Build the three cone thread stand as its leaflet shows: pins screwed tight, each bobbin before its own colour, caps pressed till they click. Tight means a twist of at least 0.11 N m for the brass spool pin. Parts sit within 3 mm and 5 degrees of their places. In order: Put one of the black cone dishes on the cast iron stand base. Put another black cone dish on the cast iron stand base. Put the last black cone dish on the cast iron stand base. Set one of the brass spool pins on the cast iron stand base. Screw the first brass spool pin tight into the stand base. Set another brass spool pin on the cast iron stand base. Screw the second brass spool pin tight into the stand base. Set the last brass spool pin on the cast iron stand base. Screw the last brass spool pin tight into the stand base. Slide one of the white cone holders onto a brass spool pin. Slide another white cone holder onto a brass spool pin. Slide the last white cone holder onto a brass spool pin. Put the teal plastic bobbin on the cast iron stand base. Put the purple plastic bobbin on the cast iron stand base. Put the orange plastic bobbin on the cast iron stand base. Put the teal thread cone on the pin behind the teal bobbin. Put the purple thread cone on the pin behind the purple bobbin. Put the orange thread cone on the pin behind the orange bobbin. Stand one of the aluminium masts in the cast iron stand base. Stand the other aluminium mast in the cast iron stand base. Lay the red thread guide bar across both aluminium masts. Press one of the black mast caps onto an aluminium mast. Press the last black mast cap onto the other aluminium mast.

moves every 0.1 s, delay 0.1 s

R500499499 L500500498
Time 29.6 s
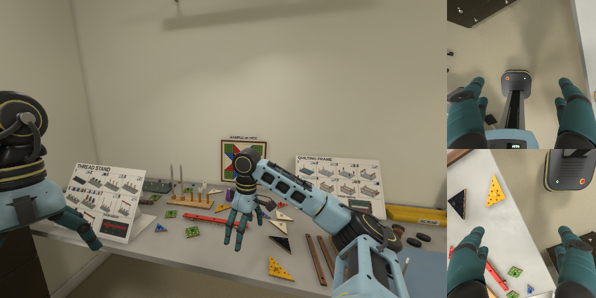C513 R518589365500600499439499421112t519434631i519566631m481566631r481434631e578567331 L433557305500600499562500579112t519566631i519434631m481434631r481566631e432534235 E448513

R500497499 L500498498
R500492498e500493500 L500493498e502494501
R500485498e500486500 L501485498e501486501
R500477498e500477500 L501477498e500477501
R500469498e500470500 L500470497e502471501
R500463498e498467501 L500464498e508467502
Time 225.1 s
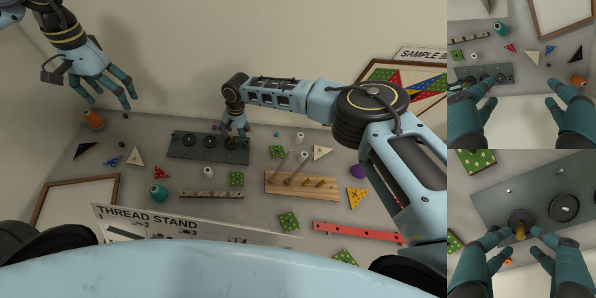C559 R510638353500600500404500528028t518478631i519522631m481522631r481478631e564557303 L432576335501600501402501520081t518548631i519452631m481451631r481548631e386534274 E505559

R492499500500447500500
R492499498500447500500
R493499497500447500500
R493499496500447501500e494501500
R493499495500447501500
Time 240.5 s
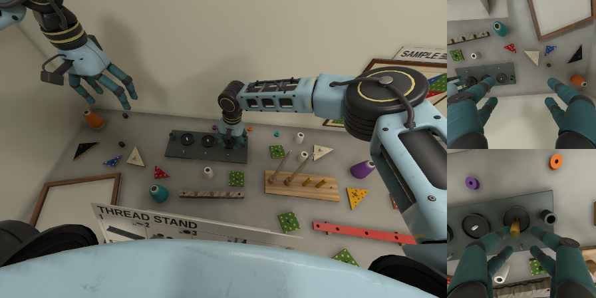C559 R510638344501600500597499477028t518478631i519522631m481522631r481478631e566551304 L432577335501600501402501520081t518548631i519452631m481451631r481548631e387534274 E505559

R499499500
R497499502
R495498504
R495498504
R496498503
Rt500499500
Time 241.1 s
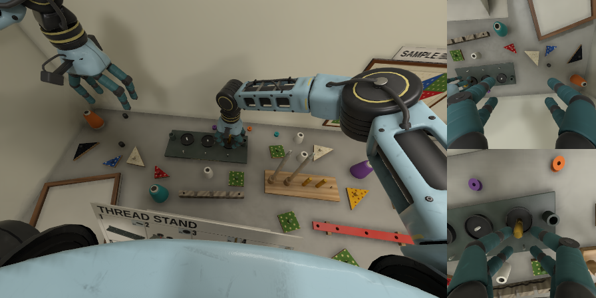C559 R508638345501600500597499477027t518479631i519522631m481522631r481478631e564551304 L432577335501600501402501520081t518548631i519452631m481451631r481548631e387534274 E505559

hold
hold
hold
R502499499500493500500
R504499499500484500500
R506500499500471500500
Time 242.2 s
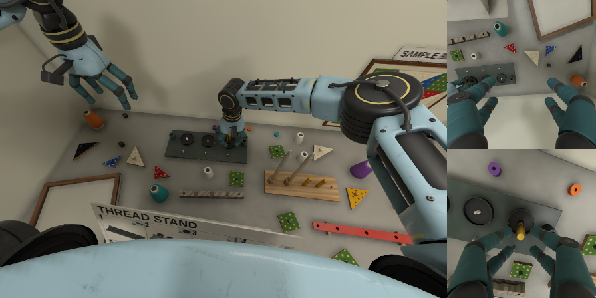C559 R510638346501600501595499532028t518478631i519522631m481522631r481478631e566552303 L432577335501600501402501520081t518548631i519452631m481451631r481548631e386534274 E505559

R508499503500450500500
R507500504500450500500
R506500505500450500500
R505499505500450500500e498503500
R504499506500450500500e497502500
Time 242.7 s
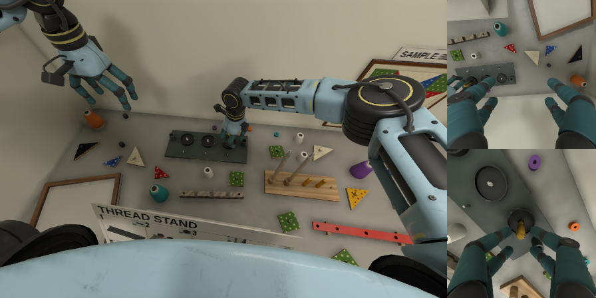C559 R512638348500600501554499584028t518478631i519522631m481522631r481478631e568554303 L432577335501600501402501520081t518548631i519452631m481451631r481548631e386534274 E505559

R503498506500450500500e496502500
R502499507500450500500e495504500
R501499508500451500500e494505499
R500500507500451500500e492506500
R499500507500450500500e492505499
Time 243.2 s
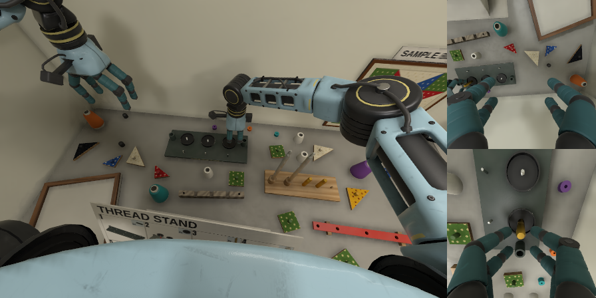C559 R512637351500600501491499600028t518478631i519522631m481522631r481478631e566555303 L432576335501600501402501520081t518548631i519452631m481451631r481548631e387534274 E505559

R498500505500450500500e491505500
R497499505500450500500e490505500
R496499505500450500500e490505499
R495499505500450500500e489505498
R494500504500450500500e488505498
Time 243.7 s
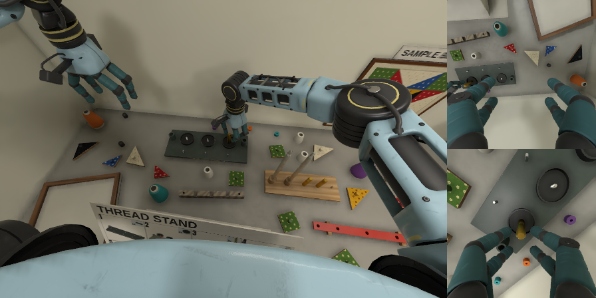C559 R510637353500600500431500572028t518478631i519522631m481522631r481478631e563556303 L432576335501600501402501520081t518548631i519452631m481451631r481548631e387533274 E505559

R494500503500451500500
R494500502500453500500
R495500501500457501500
R496499500501464501500
R497499499501472500500
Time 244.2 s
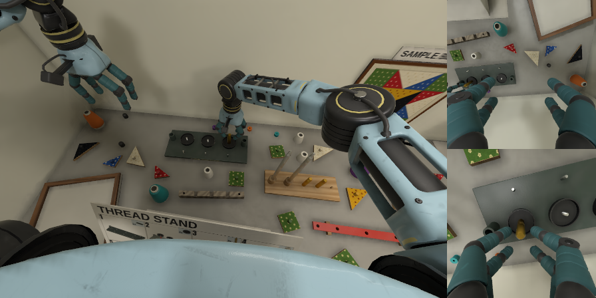C559 R508638354499600499402500518028t518478631i519522631m481522631r481478631e560558303 L432577335501600501402501520081t518548631i519452631m481451631r481548631e387534274 E505559

R498499498501482500500
R499499498500491500500
hold
hold
hold
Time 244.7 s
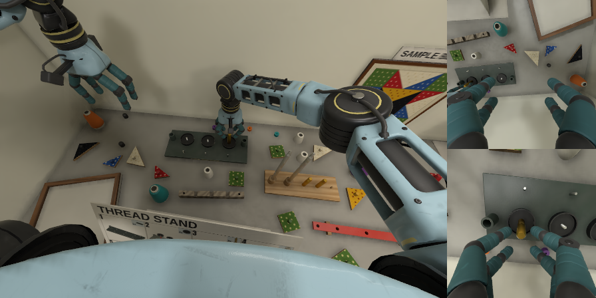C559 R507638354499600500400499497028t518478631i519522631m481522631r481478631e559559303 L432577335501600501402501520081t518548631i519452631m481451631r481548631e387534274 E505559

hold
Rt500504500i500495500m500495500r500505500
R502499499
Rt500504500m500495500r500505500
Rt500504500i500495500m500495500r500505500
Rt500504500i500496500m500495500r500505500
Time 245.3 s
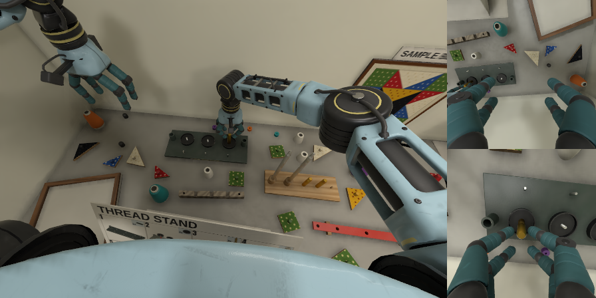C559 R507638354499600500400499498018t518482631i519516631m481516631r481483631e560559303 L432577335501600501402501520081t518548631i519452631m481451631r481548631e387534274 E505559

Rt500504500i500496500m500495500r500505500
Rt500504500i500495500m500495500r500505500
Rt500504500i500501500m500495500r500505500
Rt501500500i500501500m500495500r500505500
Rm500495500r500505500
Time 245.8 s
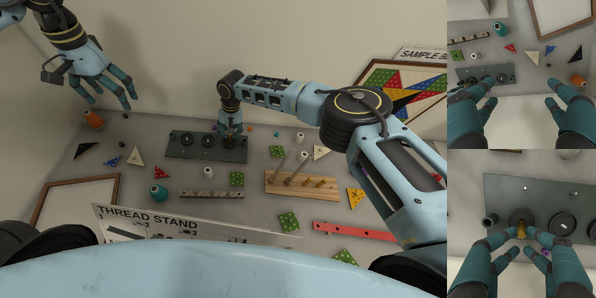C559 R507637354499600500400499498012t518487631i519515631m481509631r481491631e560559303 L432577335501600501402501520081t518548631i519452631m481451631r481548631e387534274 E505559

Rt500499500m500495500r500505500
Rt500506498i500491497m500493497r500507497
Rt500516493i500476488m500479487r500521487
Rt500524487i500464478m500467475r500532476
R501499498t500525485i500463474m500466472r500534473
Rt500524486i500464475m500466473
